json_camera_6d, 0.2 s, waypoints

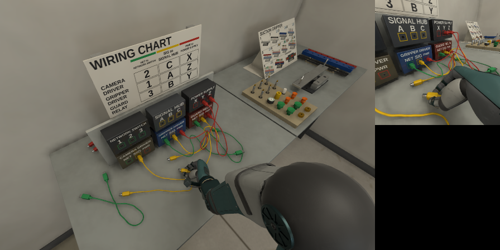R -5 189 727, -64 27 72, 40 -68 61, 2, tips 14 34 125, 16 58 126, 7 44 67. Base. Head 53 49. Camera 698, 0 -66 -75
{"arm": {"position": [-0.005, 0.189, 0.727], "rotation": [-0.656, -0.680, -0.328, 0.403, -0.683, 0.609], "gripper": 0.002, "thumb": [0.014, 0.034, 0.125], "index": [0.016, 0.058, 0.126], "middle": [0.007, 0.044, 0.067]}, "base": [0.000, 0.000, 0.000], "head": [0.918, 0.849]}

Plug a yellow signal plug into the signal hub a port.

{"arm": {"position": [0.000, 0.184, 0.731], "rotation": [-0.655, -0.682, -0.325, 0.410, -0.682, 0.606], "gripper": 0.000, "thumb": [0.016, 0.039, 0.124], "index": [0.016, 0.051, 0.124], "middle": [0.007, 0.044, 0.067]}, "base": [0.000, 0.000, 0.000], "head": [0.918, 0.849]}
